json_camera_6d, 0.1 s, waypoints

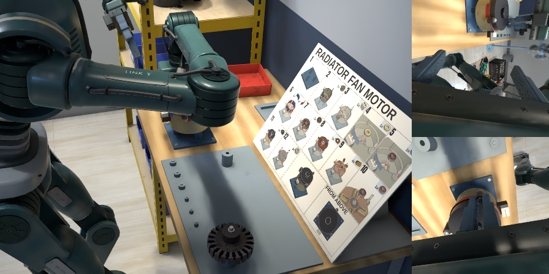R -53 -73 1130, 0 82 58, -97 13 -20, 9. L -206 -257 1291, 40 89 -23, -4 -24 -97, 110. Base. Camera 711, 1 -82 -57
{"right": {"position": [-0.053, -0.073, 1.130], "rotation": [0.240, 0.559, -0.794, -0.971, 0.135, -0.199], "gripper": 0.009}, "left": {"position": [-0.206, -0.257, 1.291], "rotation": [0.915, -0.399, 0.056, -0.044, -0.235, -0.971], "gripper": 0.110}, "base": [0.000, 0.000, 0.000]}

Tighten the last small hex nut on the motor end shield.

{"right": {"position": [-0.054, -0.073, 1.131], "rotation": [0.050, 0.574, -0.818, -0.999, 0.026, -0.043], "gripper": 0.000}, "left": {"position": [-0.206, -0.257, 1.291], "rotation": [0.915, -0.399, 0.056, -0.043, -0.235, -0.971], "gripper": 0.110}, "base": [0.000, -0.001, 0.001]}
